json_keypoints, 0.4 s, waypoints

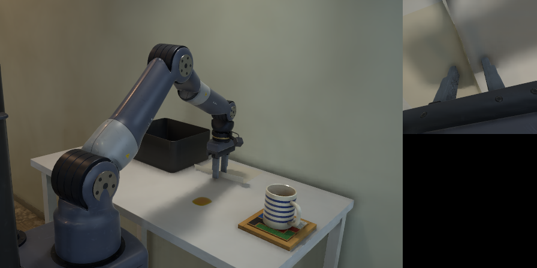R 633 67 17, 0 -1 -100, -100 -7 0, 40. Base. Camera -377 -680 534, 74 61 -29, 65 -76 5
{"arm": {"points": [632.8, 67.4, 137.0, 662.4, 68.6, 16.9, 603.0, 64.4, 17.0]}, "base": [0.0, 0.0, 0.000]}

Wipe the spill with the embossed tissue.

{"arm": {"points": [633.1, 67.7, 137.1, 642.8, 67.5, 17.0, 622.8, 66.1, 17.1]}, "base": [0.0, 0.1, 0.001]}
